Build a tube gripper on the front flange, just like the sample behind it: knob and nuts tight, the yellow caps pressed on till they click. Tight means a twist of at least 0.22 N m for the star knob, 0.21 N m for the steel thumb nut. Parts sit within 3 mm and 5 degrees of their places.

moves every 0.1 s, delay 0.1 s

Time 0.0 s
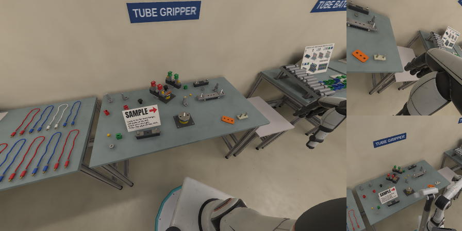C549 R637599316500600501537499593136t521485675i530648677m506649678r482650673l460647646e538533236

hold
R500502500
R500509500e500509500
R500517500e500518500
R500523499e500522500
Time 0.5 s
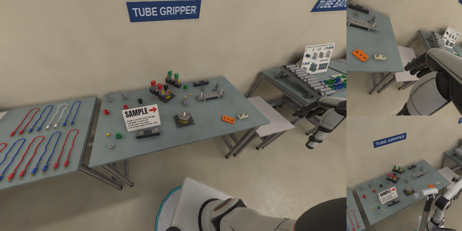C549 R637600316500600500537500593136t521485675i530648677m506649678r482650673l460647646e538531236

R500524499e500521500
R500523500e500521500
R500521500e500521500
R499518500e499521500
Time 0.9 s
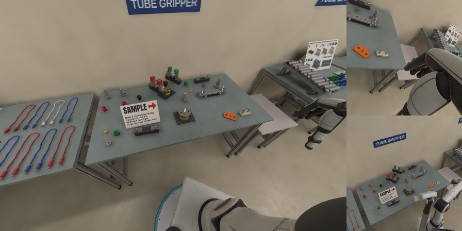C549 R637601316500600500537500593136t521485675i530648677m506649678r482650673l460647646e538532236

R499512499e499518500
R500503500
hold
hold
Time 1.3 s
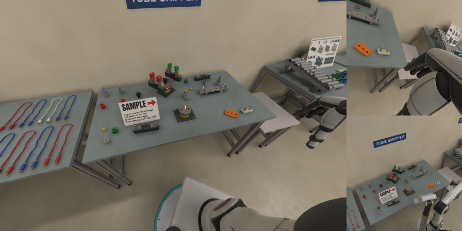C549 R637599316500600501537499593136t521485675i530648677m506649678r482650673l460647646e538533236

hold
hold
B501500502
B505499511
B510499524
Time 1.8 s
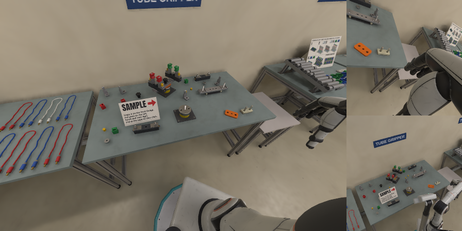C549 R637599316500600501537499593136t521485675i530648677m506649678r482650673l460647646e538532236

B515498536
B520497547
B525497557
B528497565
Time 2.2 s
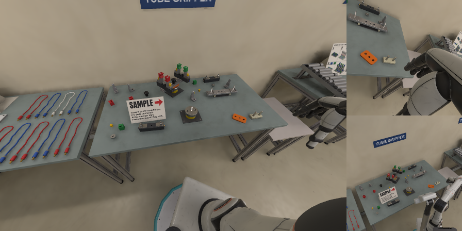C549 R637599316500600501537499593136t521485675i530648677m506649678r482650673l460647646e538533236

B530497571
B531497573
B531498573
B531498573
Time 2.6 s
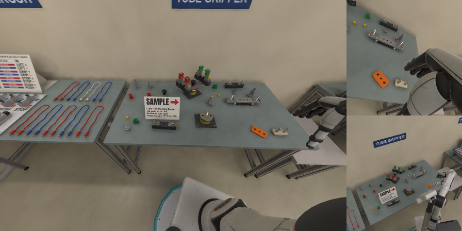C549 R637600316500600501537500593136t521485675i530648677m506649678r482650673l460647646e539532237

B529497569
B526497560
B523497554
B518498542
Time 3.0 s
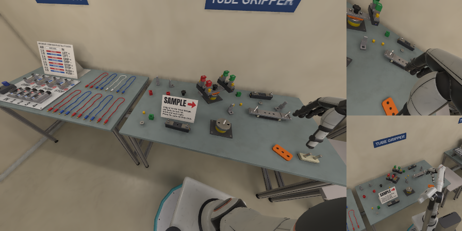C549 R637599316500600500537500593136t521485675i530648677m506649678r482650673l460647646e538532236

B512499530
B507499518
hold
hold
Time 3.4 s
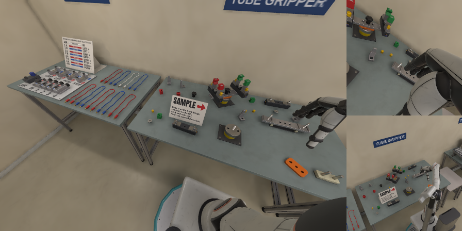C549 R637600316500600500537500593136t521485675i530648677m506649678r482650673l460647646e538532235

hold
hold
hold
Ri499500500m500495500r500499500
Ri496500500m500466495r500478502l501493503
